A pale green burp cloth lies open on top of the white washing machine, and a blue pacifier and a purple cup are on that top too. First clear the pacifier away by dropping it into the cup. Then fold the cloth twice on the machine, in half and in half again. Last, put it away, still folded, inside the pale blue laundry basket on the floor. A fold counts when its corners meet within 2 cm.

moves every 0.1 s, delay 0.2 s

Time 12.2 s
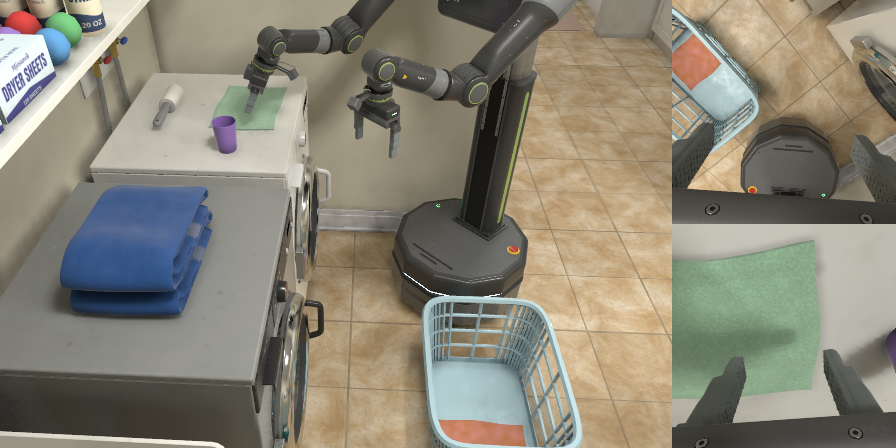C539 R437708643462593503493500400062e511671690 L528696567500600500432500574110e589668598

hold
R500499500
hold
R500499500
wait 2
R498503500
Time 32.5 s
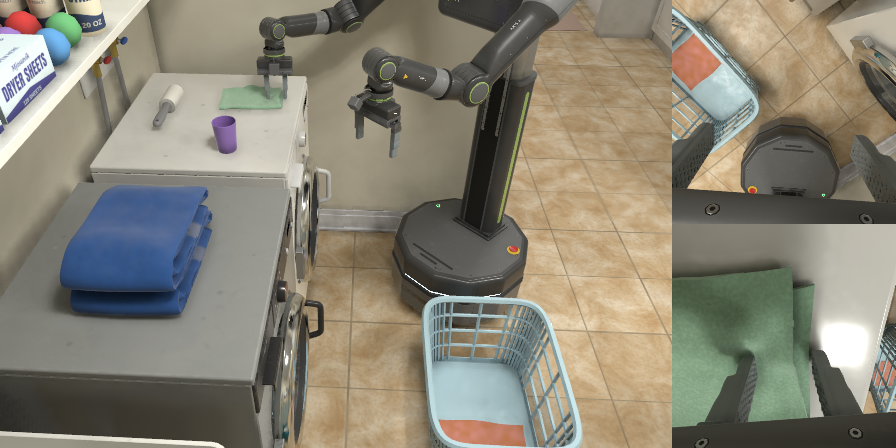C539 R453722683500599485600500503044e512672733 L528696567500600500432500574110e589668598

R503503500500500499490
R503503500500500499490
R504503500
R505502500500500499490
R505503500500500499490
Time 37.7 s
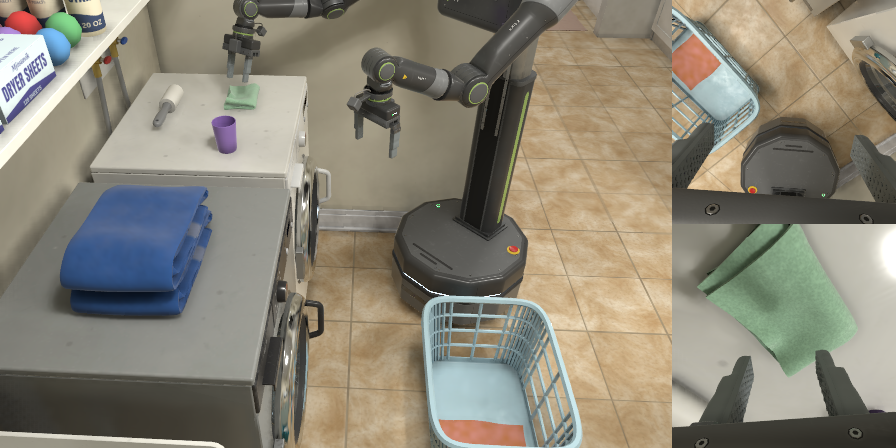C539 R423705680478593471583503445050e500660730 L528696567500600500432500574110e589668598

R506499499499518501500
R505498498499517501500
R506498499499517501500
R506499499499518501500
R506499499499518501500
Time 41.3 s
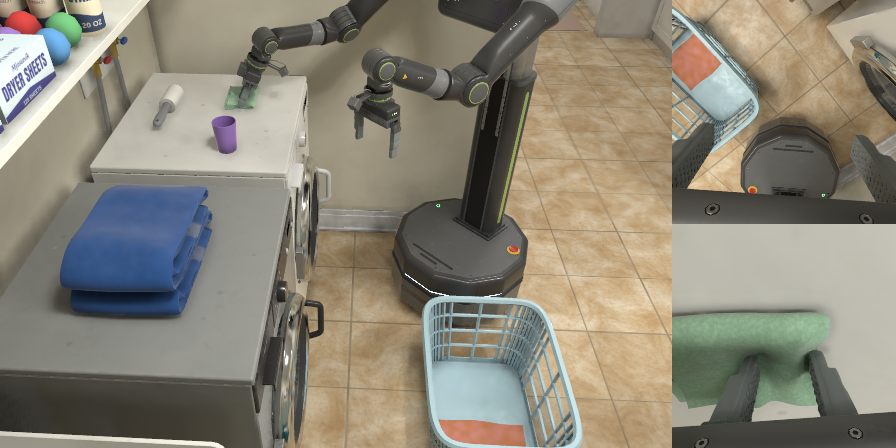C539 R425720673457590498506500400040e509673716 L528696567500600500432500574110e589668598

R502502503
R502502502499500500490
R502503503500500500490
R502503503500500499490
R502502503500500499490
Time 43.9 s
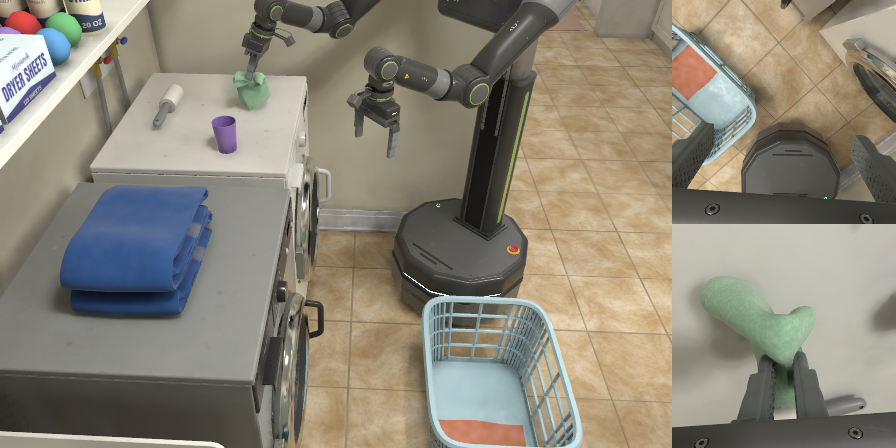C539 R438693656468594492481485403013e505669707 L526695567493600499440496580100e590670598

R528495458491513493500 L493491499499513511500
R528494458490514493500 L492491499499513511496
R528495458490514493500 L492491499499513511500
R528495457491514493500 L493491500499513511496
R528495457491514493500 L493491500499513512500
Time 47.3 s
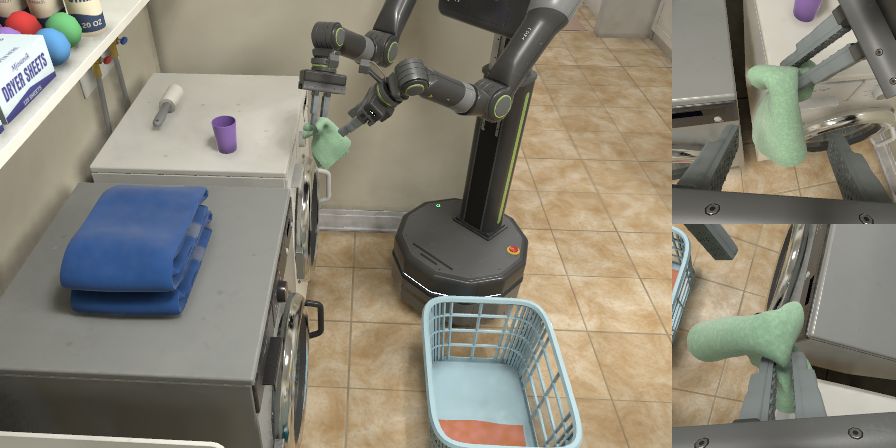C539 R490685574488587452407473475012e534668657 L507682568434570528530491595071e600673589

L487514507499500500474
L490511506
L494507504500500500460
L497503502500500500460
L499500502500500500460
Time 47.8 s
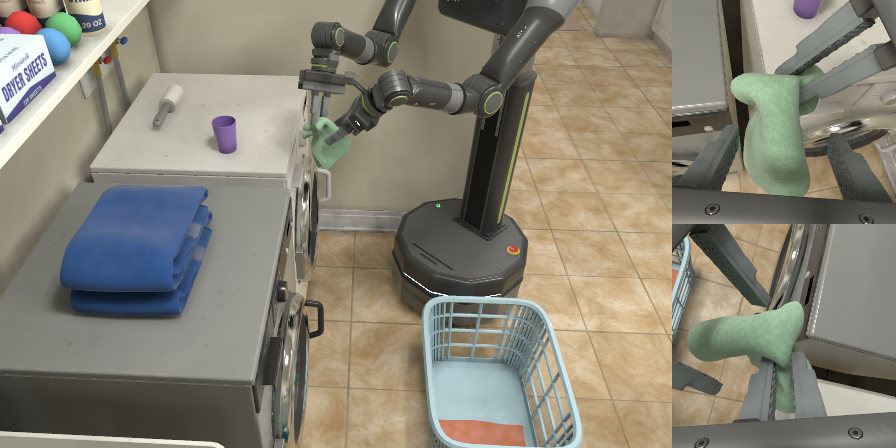C539 R490685574488587452407473475012e534668657 L499690572435571527530491595071e596672592

L500499502500500500460
L500500501500500500460
L500500501500500500490
L500500501500500501490
L500500502500500501494
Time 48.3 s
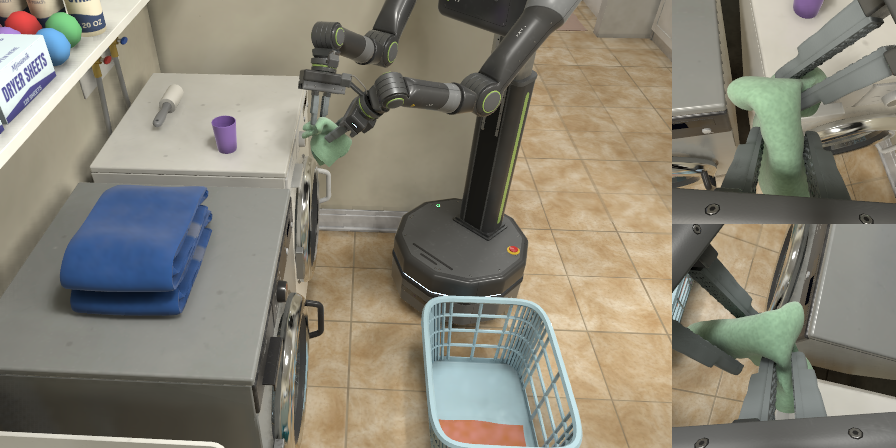C539 R490685574488587452407473475012e534668657 L498691572435571528530491595019e595672593

L501500502500500500495
L501500502500500500495
L501499501500500500491
L501499501500500500495
L501499501500500500495
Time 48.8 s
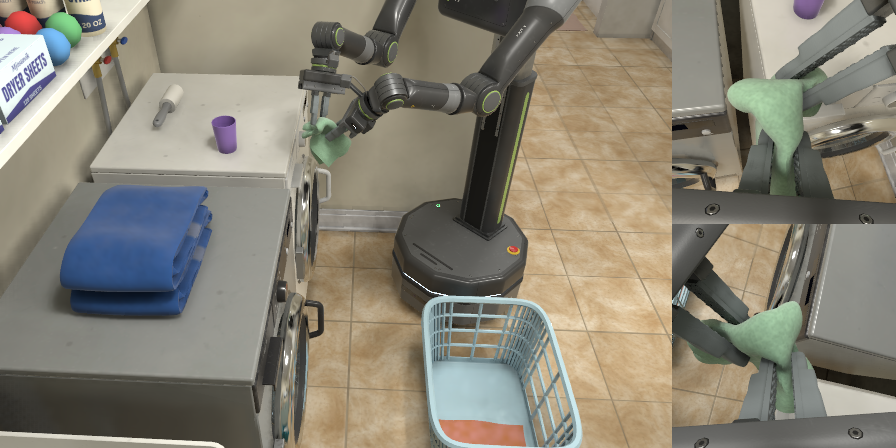C539 R490685574488587452407473475012e534668657 L498691572434570528530491595009e595672593

L501499502500500500495
L501499502500500500495
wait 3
R501498501499501500533
R501498502500500500500
R501497502500500500500
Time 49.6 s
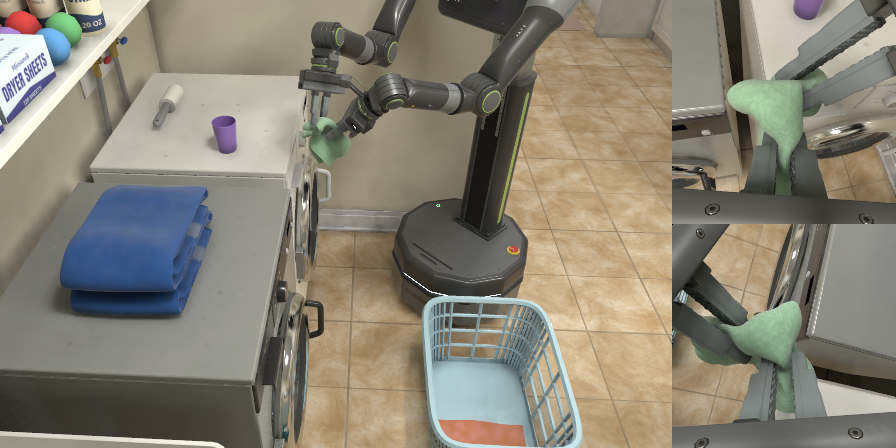C539 R490685574488587452407473475012e534668657 L498691572434570528530491595009e595672593

hold
R501497502
R501497503
R502492505
R504486509
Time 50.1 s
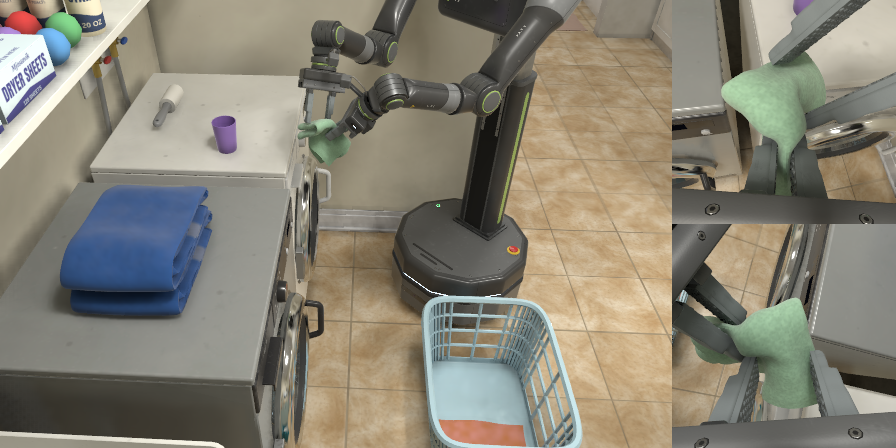C539 R490684575488587452407473475045e534668657 L498691572434570528530491595009e595672593

R508482518
R513483527499499499504 L502500500
R520495534497498497500 L506505498500498498500
R525509538497498496507 L511512495501495496500
R528518539497498496500 L519521489502491493500
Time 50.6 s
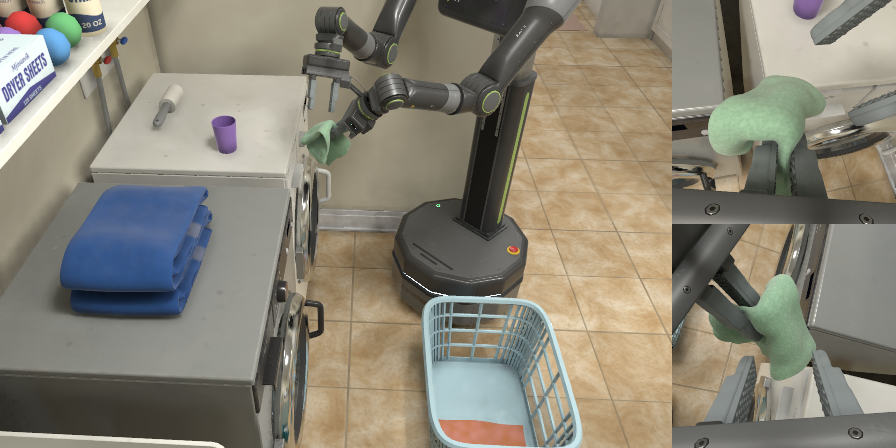C539 R494677584489586450407474475045e536674662 L498692572435570527530491595009e596672593

R529519538497497496500 L527530484503488490500
R529520539497497495500 L531535481504486489500
R529520539497497495505 L532536481504485489500
R528520539496498495500 L531536482504485488500
R528520539496498495500 L532535482504486488500
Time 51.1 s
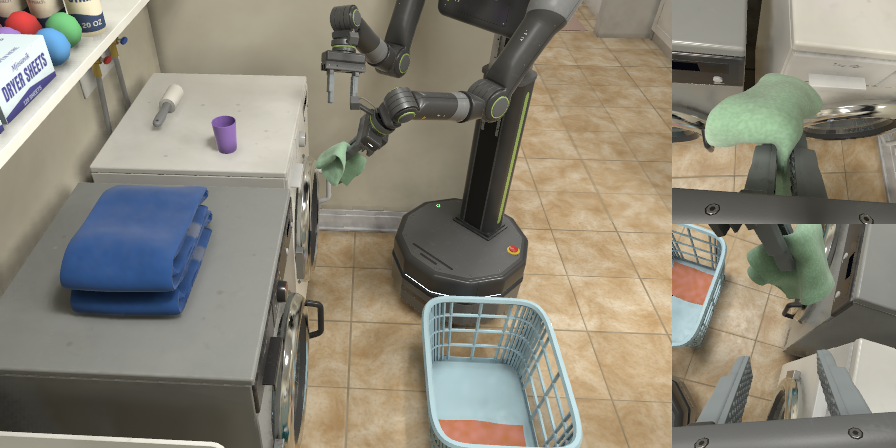C539 R509686605498583445406479473057e550688679 L511707564442579519508482598009e604678593

R527519538497497496500 L533534483503486488500
R526517535497497496503 L534534483503485488500
R520513527498498497500 L535533484503485489500
R512509517499499498500 L537533485502485489500
R506504508 L539532484501485489500
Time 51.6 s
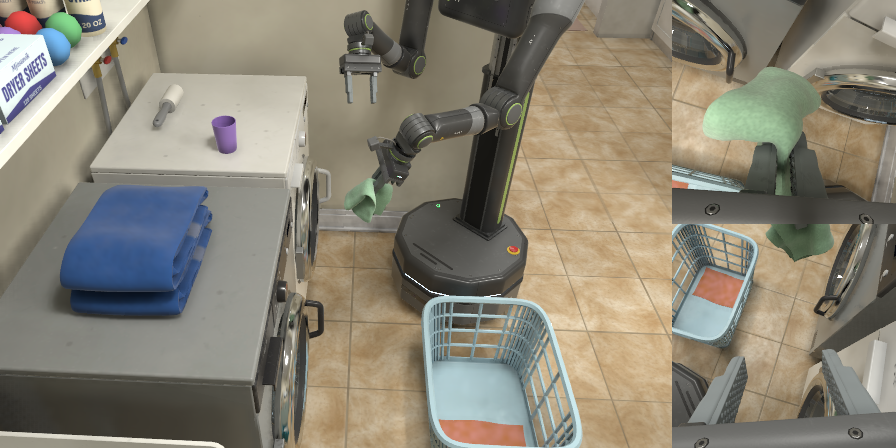C539 R523696625506579439406485470060e564696699 L529726554457589512477477595009e613682591

R503501503500500499500 L540531486502485488500
L541530487501485488500
L542528488500485489500
L545527489500485489500
L546526489500485488500
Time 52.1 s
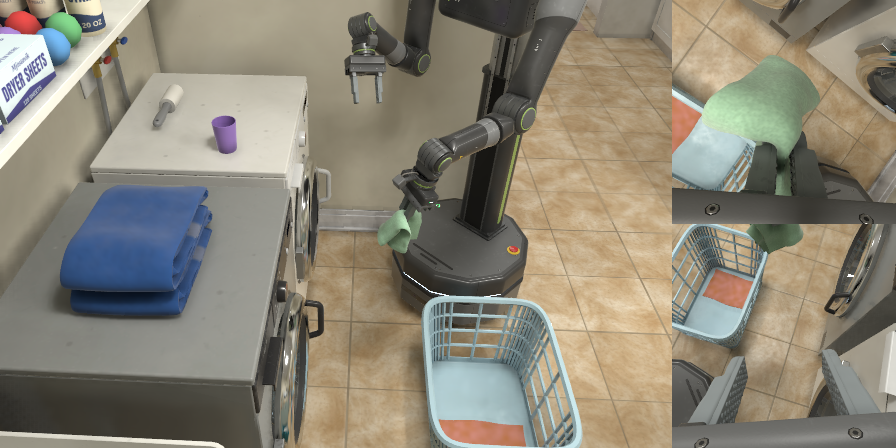C539 R525698628508579439406486469060e565697702 L550744547475597505448482583009e622686591

L548526490500485488500
L548524491499485489500
L549523492498485489500
L550521492498485488500
L551520493498485488500
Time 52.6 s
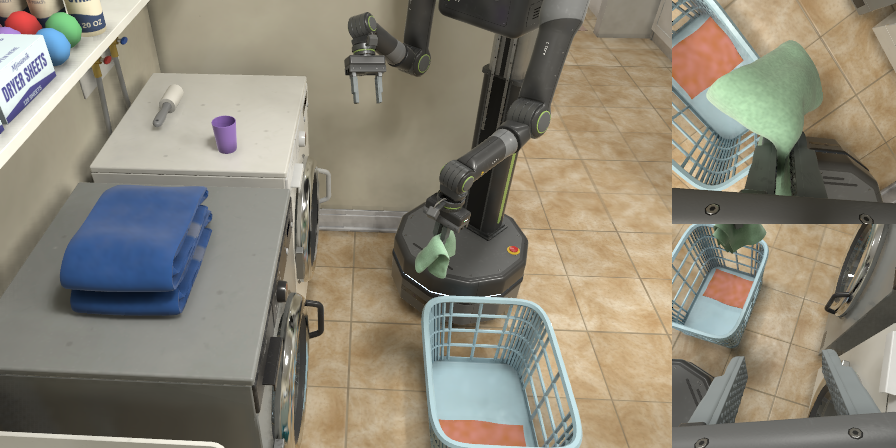C539 R525698628508579439406486469060e565697702 L576759541495600500424496565009e632688590

L553518494497485488500
L553516495496485488500
L554515496496486488500
L554513497496487488500
L555511497495486488500
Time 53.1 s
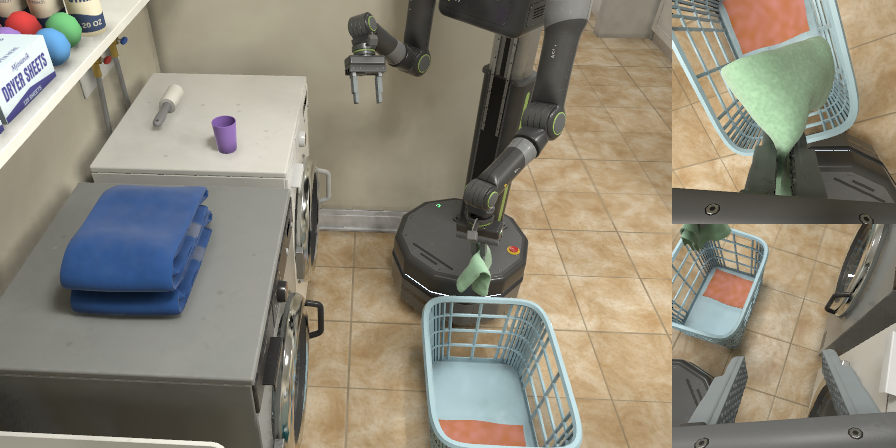C539 R525698628508579439406486469060e565697702 L605769537518598497411517541009e642690590

L555510498495486488500
L555510499495487489500
L555509498495487489500
L551508499495488489500
L538506499496491491500
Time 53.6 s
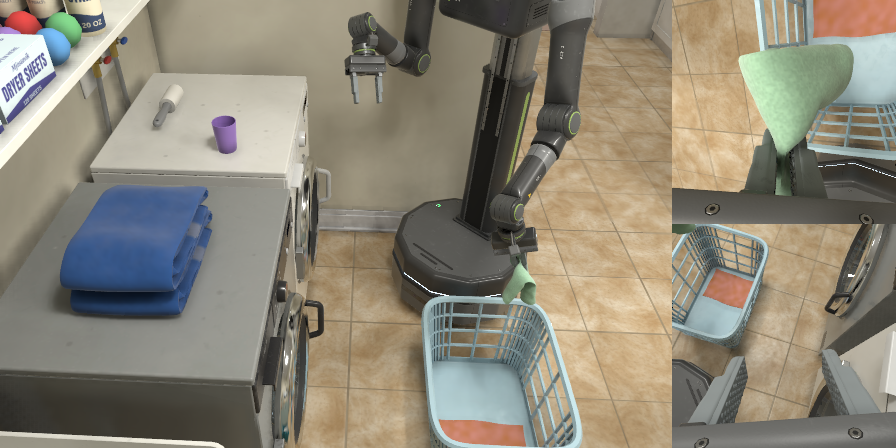C539 R525698628508579439406486469060e565697702 L635776536539592497409539516009e652690590

L524503501497494494500
L512500501
hold
L500499501500499499500
hold
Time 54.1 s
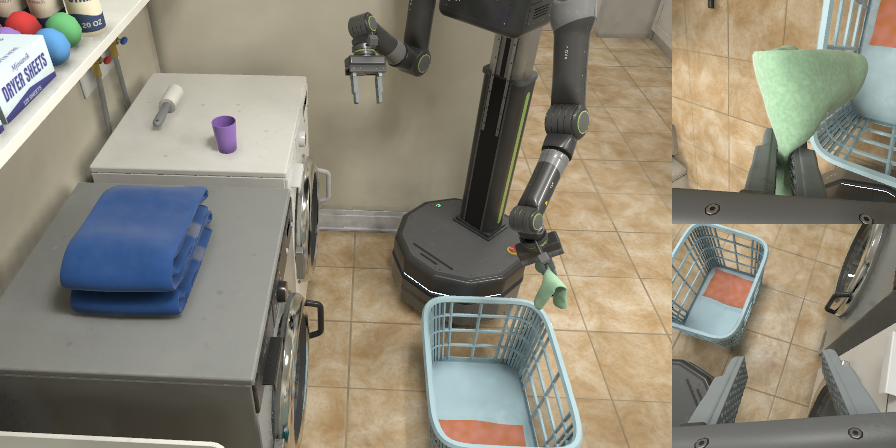C539 R525698628508579439406486469060e565697702 L651779536549587498413549504009e654689589

hold
L500498501
hold
hold
hold
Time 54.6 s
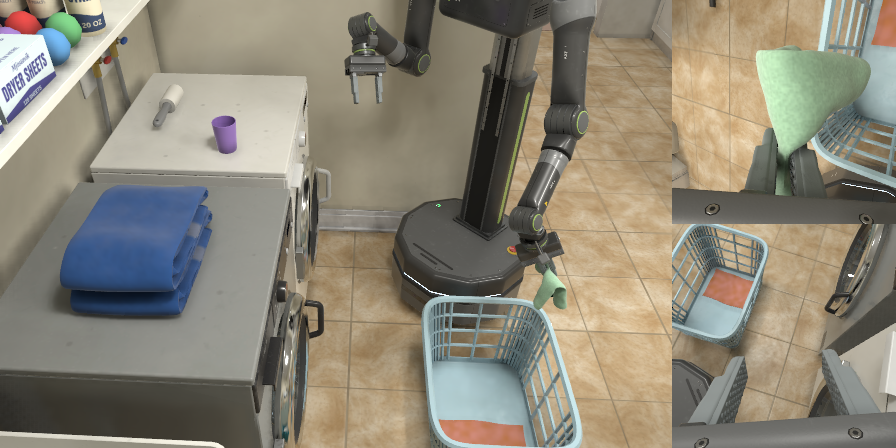C539 R525698628508579439406486469060e565697702 L650779536550587498413550503009e654689588

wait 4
R500501501 L500500501
R500503501e498503500 L500503501e498503499
R500508502e498508500 L500507501e499508500
R500512502e498513500 L500511501e500513500
R500515501e498516500 L500515501e499516499
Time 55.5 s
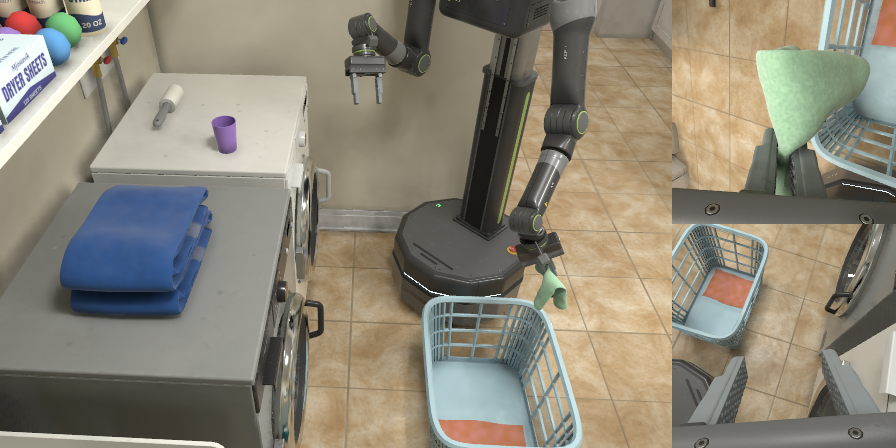C539 R525699628508579439406486469060e565699702 L650780536550587498413550503009e653691588

R500519501e498519500 L501519501e498519499
R500523501e500521501 L500522501e496520498
R500526501e502521502 L500525501e493519497
R500523501e501520501 L500522501e495519497
R500520502e499520500 L500519500e498520499
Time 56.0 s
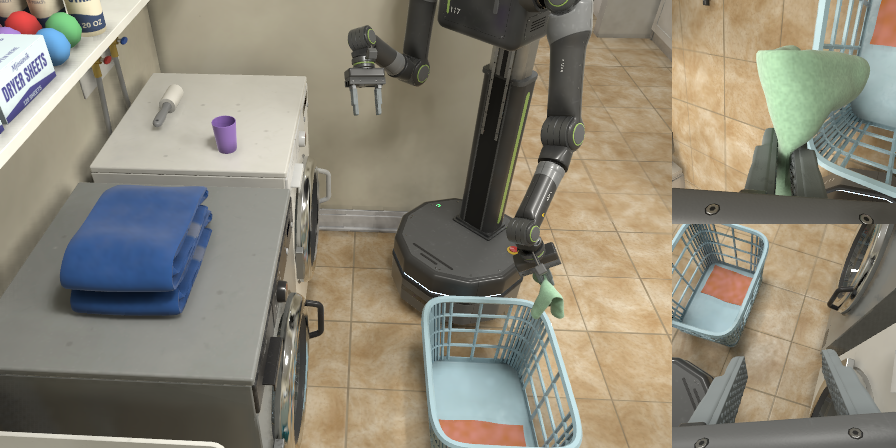C539 R525710628508579439406486469060e566709702 L651791536550587499413550503009e652701588

R500520502e499521500 L500520501e498520499
R500521501e499521500 L500520501e498520499
R500520501e498521499 L500518501e500521500
R500519501e498521499 L500518500e500521500
R500520501e499521500 L501520501e498520499
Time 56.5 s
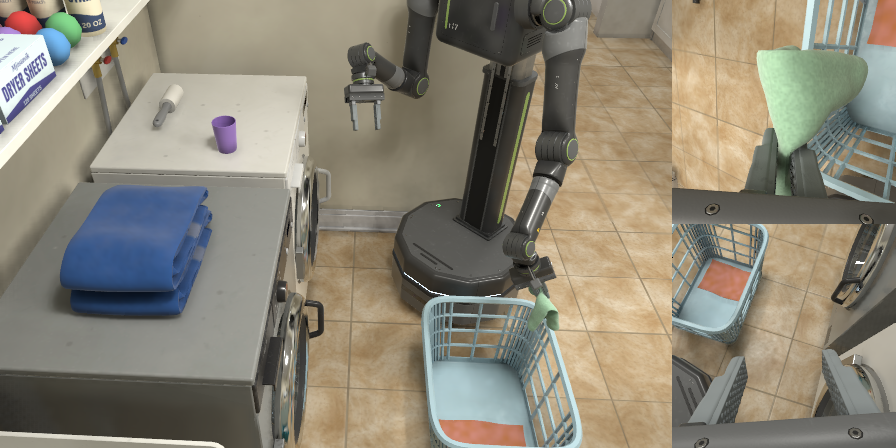C539 R525722628508579439406486469060e566721702 L650803536550587498413550503009e652713588

R500521501e500520501 L500521501e497520498
R501520501e499520500 L500519501e498520499
R501521502e499520500 L500519501e498520499
R500520501e498520500 L500519501e499520499
R500520501e498521500 L500520501e498520499
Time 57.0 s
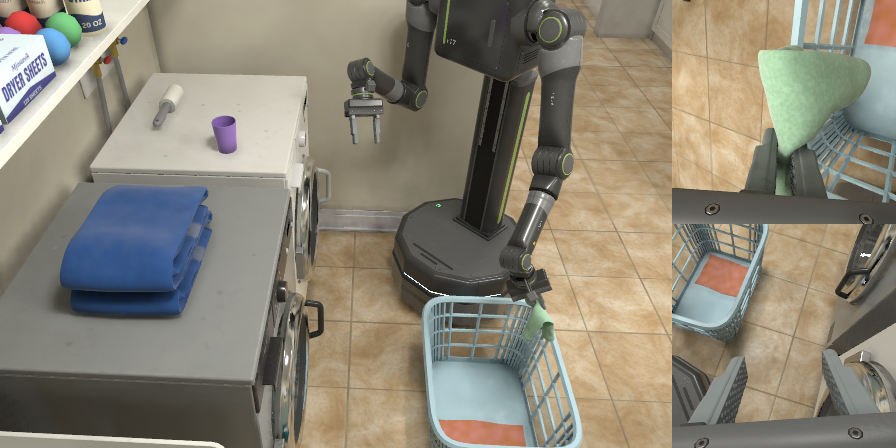C539 R525734628508579439406486469060e566732702 L650815536550587498413550503009e652724587

R500521501e499521500 L500520501e498520499
R500520501e498521500 L500519501e500521500
R500520501e499521500 L500519500e499521499
R500520502e499521500 L501520500e499520499
R500520501e498521500 L500519500e499521499
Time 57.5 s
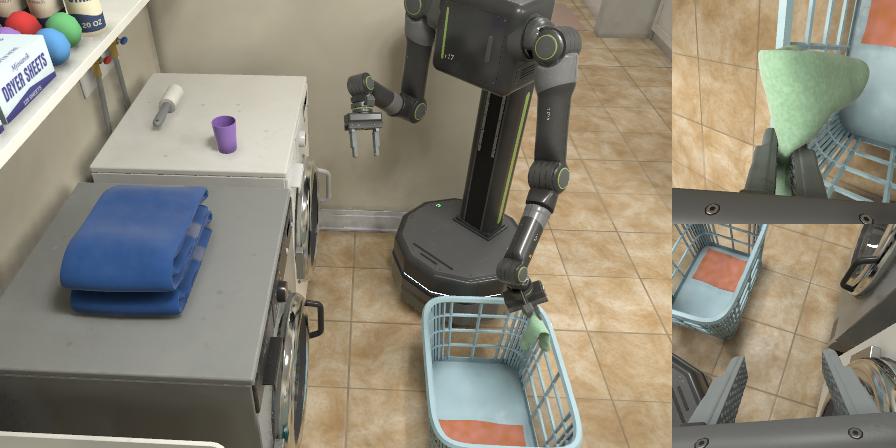C539 R525745628508579439406486469060e566744702 L650827536550587498413550503009e652736587

R500521501e499521500 L500520501e498521499
R500521501e499521500 L501520501e498520499
R500521501e499521500 L500520501e498520499
R500519501e499521500 L500519501e500521500
R500519501e498521500 L500519501e500521500
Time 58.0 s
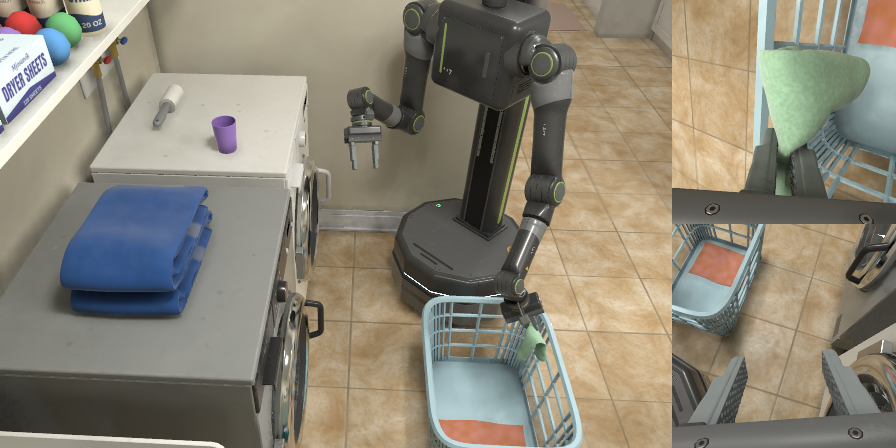C539 R525757628508579439406486469060e566756702 L651838536550587499413550503009e652748587

R500518501e498521499 L500517501e502521501
R500514501e496520498 L500513500e504521502
R500510501e497514499 L500509500e503515501
R500506501e499507500 L500505501e500507500
L501501501
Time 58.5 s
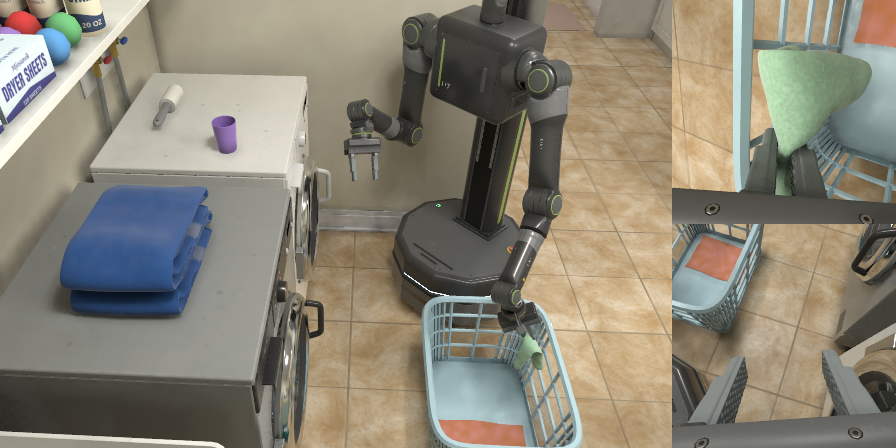C539 R525767628508579439406486470060e564766702 L650848536550587498413550503009e654759588

hold
R501500501
hold
hold
hold
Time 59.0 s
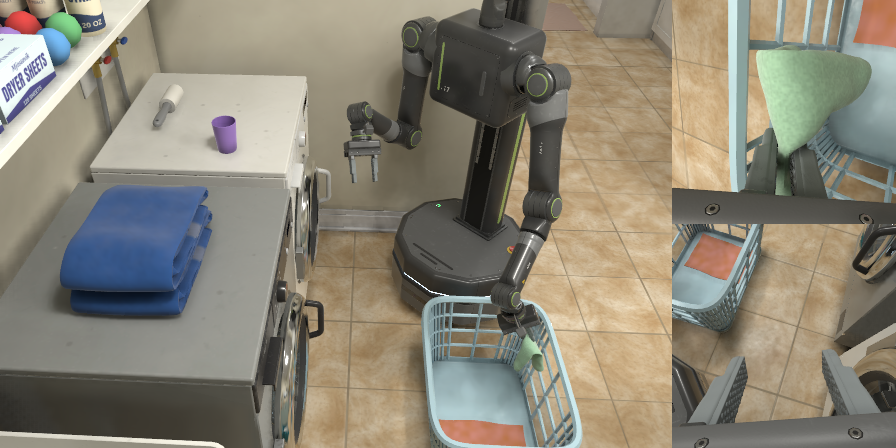C539 R525768628508579439406486469060e565767702 L651849536550587499413550503009e654759588

hold
R500502501 L500501501
R500505501e499505501 L500504501e498505499
R500509501e498510500 L500508500e500510500
R500513501e498515500 L500513500e500515500
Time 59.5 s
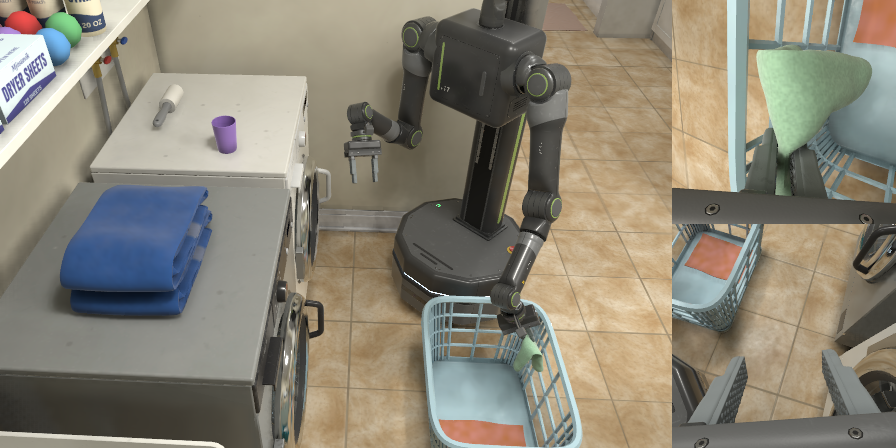C539 R525769628508579439406486469060e565768702 L651850536550587499413550503009e653760588

R500517501e498518500 L500517500e499518499
R500521501e499520500 L500520501e498520499
R500524501e501521501 L500523501e496520498
R500526501e502521502 L500525500e494520497
R500524500e501521501 L500523500e495520498
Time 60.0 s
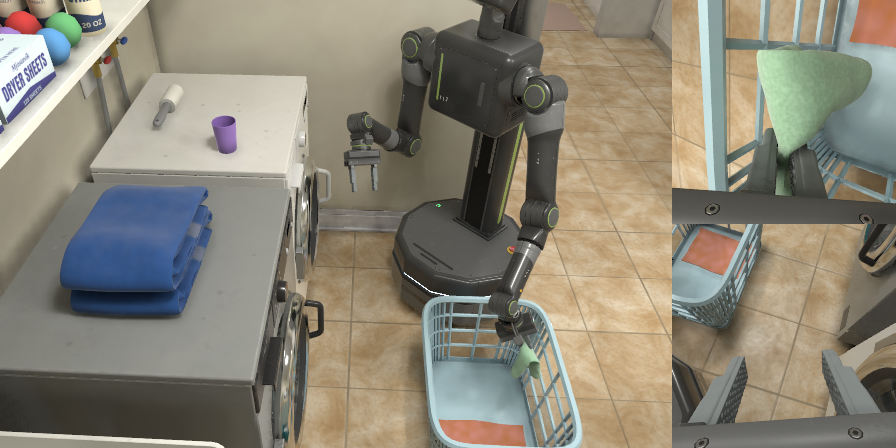C539 R525780628508579439406486469060e565778702 L651861536550587499413550503009e653770588

R500521500e500521500 L500520501e498520499
R500520501e499520500 L500519501e499520500
R500520501e499520500 L500519501e499520499
R500520501e499520501 L500520500e498520499
R500519501e499521500 L500519500e499520499
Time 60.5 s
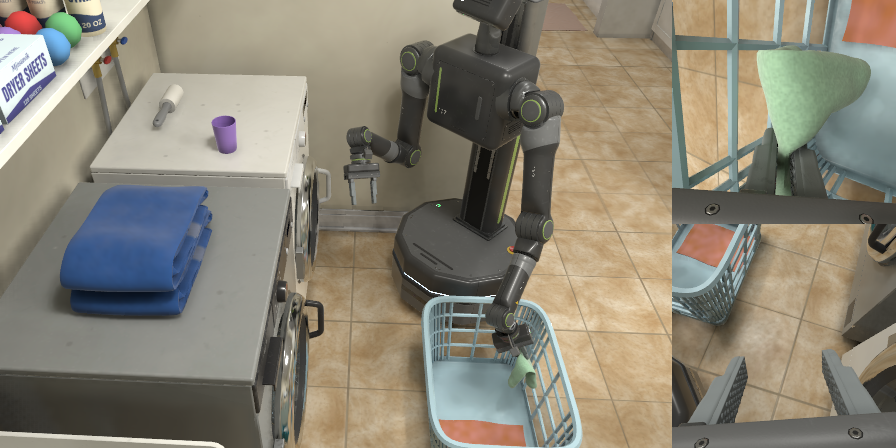C539 R525792628508579439406486469060e566789702 L650873536550587499413550503009e652781587

R500520501e499521500 L500519500e499520500
R500520501e499521500 L501519501e500521500
R500521501e499521500 L501520501e499521500
R500521501e500521500 L500521500e498520499
R500520501e499521500 L500519500e499520499
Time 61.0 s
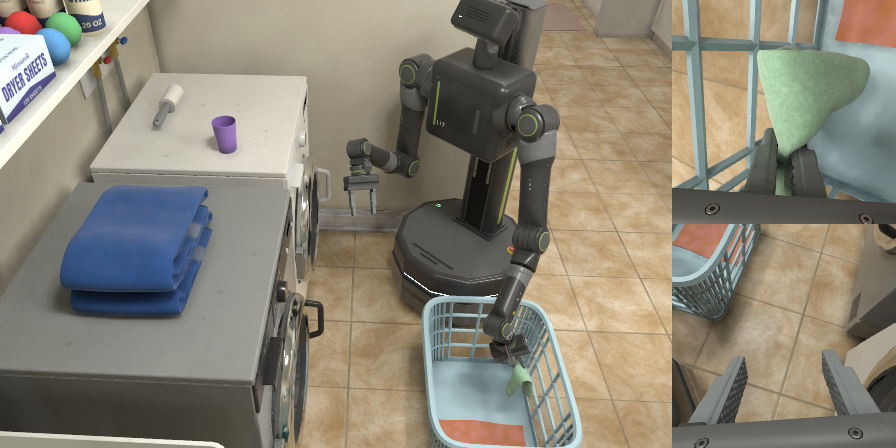C539 R525804628508579439406486469060e565801702 L651885536550587499413550503009e652793587

R500520501e499520500 L500519500e500520500
R500520501e500521500 L501520500e499520500
R501521500e500521500 L500520500e498520499
R501521500e500521500 L500520500e499521500
R500520501e499521500 L500519501e500521500
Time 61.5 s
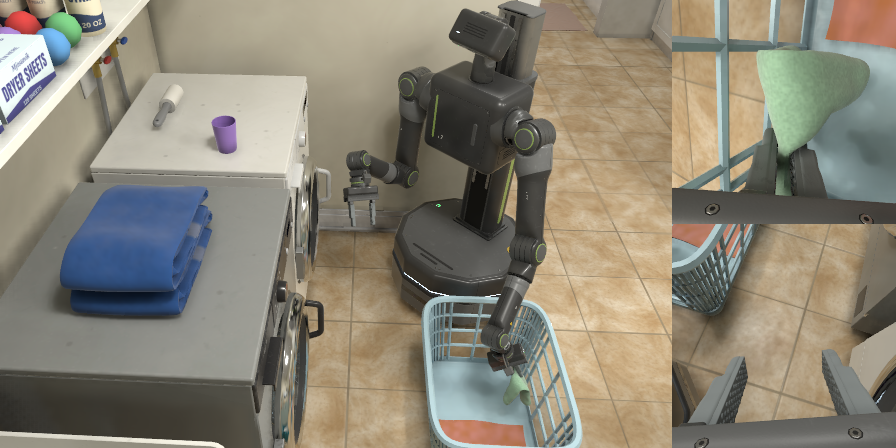C539 R525815628508579439406486469060e566813702 L651896536550587498413550503009e652804587

R500520501e499521501 L500519501e499521500
R500520501e499520500 L500520500e499520499
R500520500e499521500 L500520500e499521500
R500521500e499521500 L500520500e499521500
R500520501e499521500 L500519500e500521500
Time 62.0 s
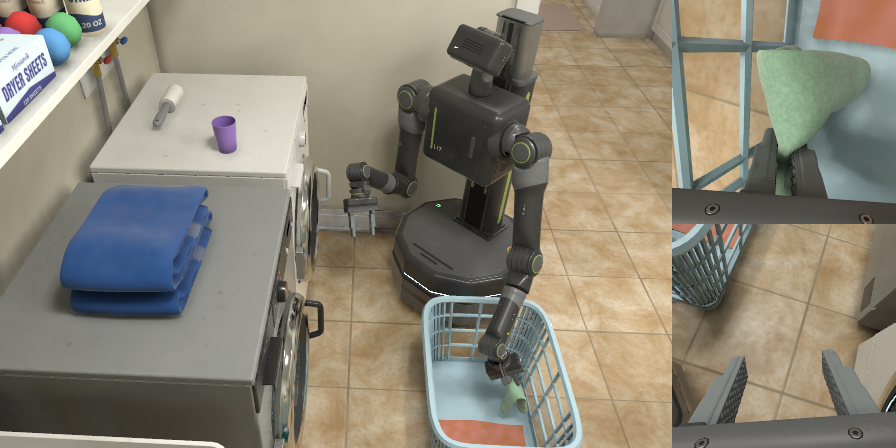C539 R525827628508579439406486469060e566824702 L650908536550587498413550503009e652816587

R500519501e498521500 L500518500e501521501
R500516500e497521499 L501516501e503522502
R500513500e496518499 L500512501e504519502
R500508501e498511500 L500508500e501512501
R500504501e499505500 Le499504499
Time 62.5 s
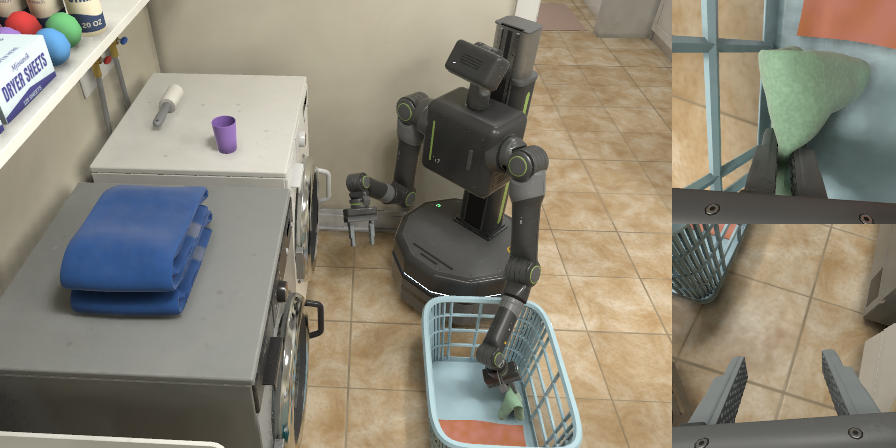C539 R525837628508579439406486469060e565836702 L650918536550587499413550503009e653828588

hold
hold
hold
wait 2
L499500500
L496504500
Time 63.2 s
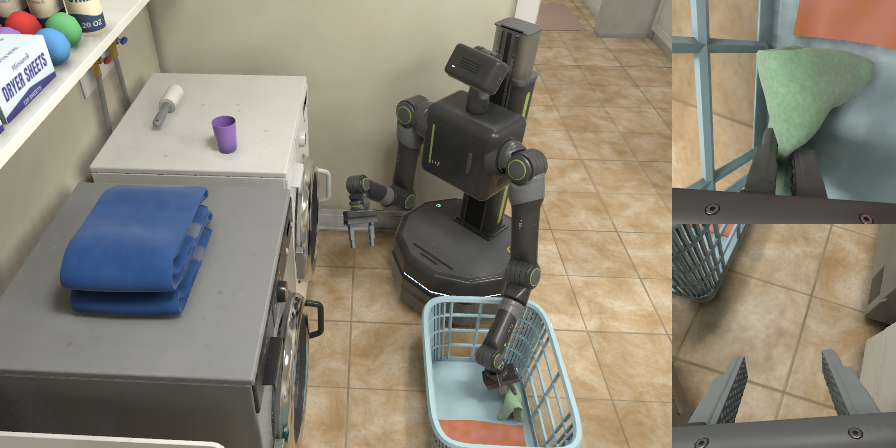C539 R525838628508579439406486469060e564837702 L651919536550587499413550503009e654829588

L493508500
L489511500
L487513502
L485512505
L485510507
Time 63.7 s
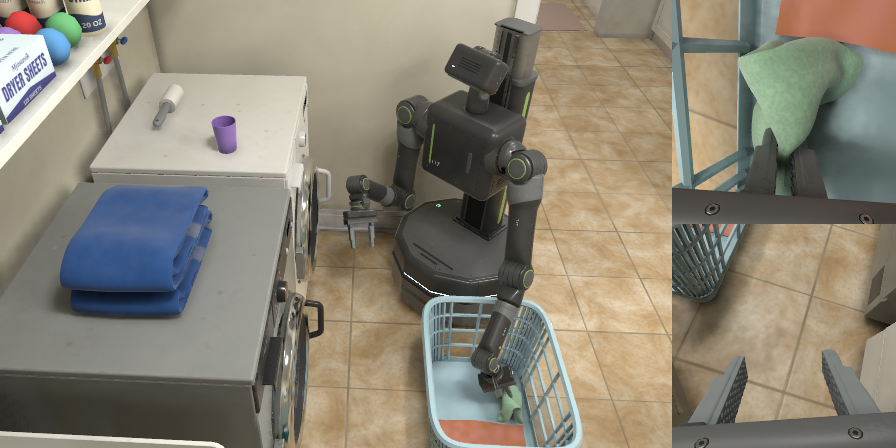C539 R525838628508579439406486469060e564837702 L646924536550587499413550503009e644827584

L485508509
L485506511
L487504510
L490503509499499500525
L495500505
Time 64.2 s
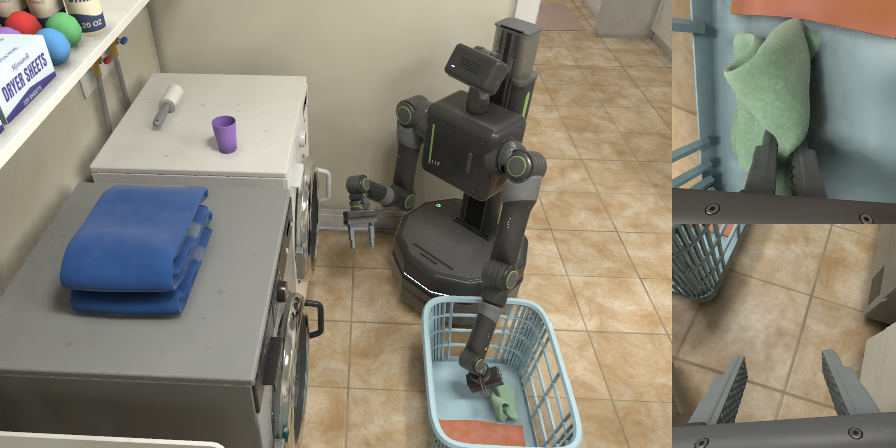C539 R525838628508579439406486469060e565837702 L638929541550587498413550503009e630823581

L498499502500500500500
L500498501
hold
hold
hold
